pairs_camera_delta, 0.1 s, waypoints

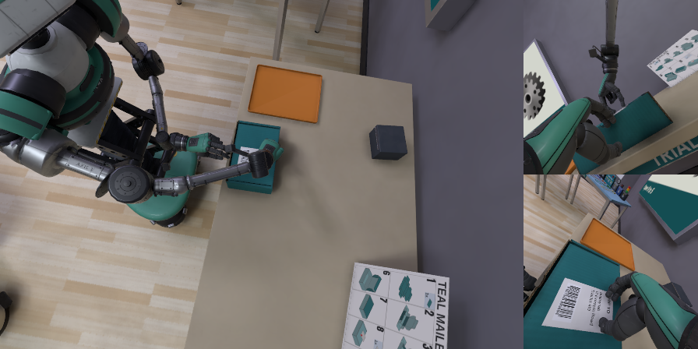R 12 -62 959, -4 32 95, 42 -85 31, 37, tips 15 20 124, 23 72 125, 6 73 125, -9 40 66, -21 39 59. L -145 -70 994, 78 32 54, -61 19 77, 34, tips 15 -22 124, 23 -71 126, 6 -71 126, -10 -41 66, -22 -39 59. Base. Camera 1756, 5 -33 -94

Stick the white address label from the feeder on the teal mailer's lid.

R: position x=-2 y=+4 z=+5 rotation rx=-0.2 ry=-0.1 rz=+0.5 grip=+3 thumb thumb_x=+2 thumb_y=-4 thumb_z=+0 index index_x=+1 index_y=+1 index_z=+1 middle middle_x=+0 middle_y=+0 middle_z=+0 ring ring_x=+0 ring_y=+0 ring_z=+0 little little_x=+0 little_y=+0 little_z=+0 | L: position x=+2 y=+1 z=+1 rotation rx=+0.0 ry=-0.1 rz=+0.1 grip=+1 thumb thumb_x=+0 thumb_y=+0 thumb_z=+0 ring ring_x=+0 ring_y=+0 ring_z=+0 little little_x=+0 little_y=+0 little_z=-1 | base forward=-1 left=+0 turn_left=+0.0
